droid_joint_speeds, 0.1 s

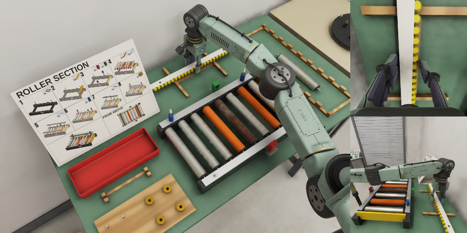R joints 21 99 -93 36 98 -95 104, 926 -41 884, 0 0 -100, -100 -1 0, 44. Torso joints 617. Base. Camera 236 486 1815, 46 -29 -84, -55 -84 -2

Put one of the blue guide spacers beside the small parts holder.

[0.10, 0.17, 0.14, 0.12, 0.01, -0.20, 0.04, 0.63, 0.000, 0.000, 0.000, 0.00]
